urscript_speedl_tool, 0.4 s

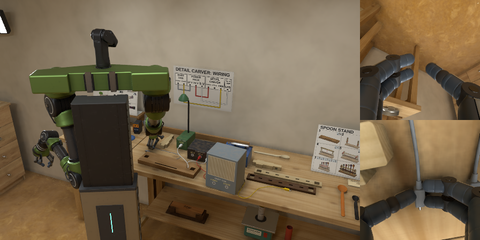R -201 1180 2078, -9 100 -3, -46 -7 -88, 7, tips 0 -13 128, 12 11 130, -12 11 130. L -799 1043 1650, -4 95 31, -99 0 -15, 15, tips 0 17 145, 12 -16 146, -12 -16 146. Base. Camera 2030, 0 42 91, 100 0 0

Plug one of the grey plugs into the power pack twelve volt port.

speedl(in_tool([-0.003, 0.003, -0.034, 0.00, 0.00, 0.00]), a=5) # right
rq_move(255) # right
set_thumb([0.000, -0.003, 0.001]) # right
set_index([0.000, 0.000, 0.000]) # right
set_middle([0.000, 0.003, 0.003]) # right
speedl(in_tool([0.000, 0.000, 0.000, 0.00, 0.00, 0.00]), a=5) # left
rq_move(223) # left
set_thumb([0.000, 0.000, 0.000]) # left
set_index([0.000, 0.000, 0.000]) # left
set_middle([0.000, 0.000, 0.000]) # left
set_base([0.000, 0.000, 0.000])
